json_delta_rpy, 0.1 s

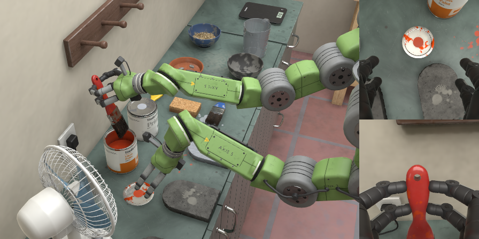R 826 47 301, 93 -1 -37, -1 -100 0, 25, tips 19 -22 130, 18 19 130, -18 17 130, -18 -18 130. L 586 166 133, 37 -8 -93, -22 -98 0, 121, tips 18 69 147, 18 -68 147, -18 -69 147, -18 69 147. Camera 197 976 1133, 28 -70 -66, -93 -36 0

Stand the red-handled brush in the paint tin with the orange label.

{"right": {"position": {"x": -0.7, "y": 1.1, "z": -16.7}, "grip": 0.08}}
